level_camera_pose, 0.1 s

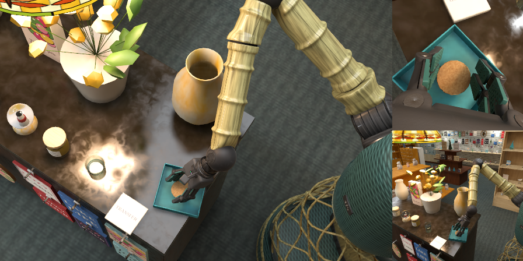R 40 1498 469, -51 84 -16, -30 0 95, 61. Camera 1541, 6 91 41, 100 -7 0
R510875367449584484470500595061

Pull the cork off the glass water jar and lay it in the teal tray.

R510875367449584484470500595050
